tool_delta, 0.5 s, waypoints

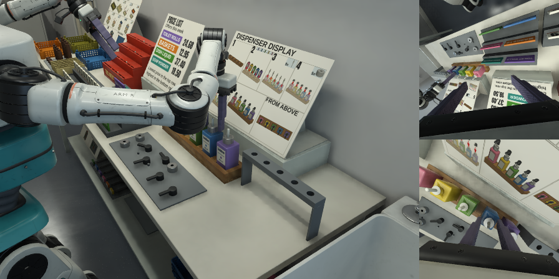R 8 491 915, 0 100 0, 85 0 -53, 46. L -356 355 1237, 59 77 -22, -32 48 81, 128. Base. Camera 1445, 0 51 86, 100 0 0

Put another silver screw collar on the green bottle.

R468481458500500481504 L500500500 B500500500
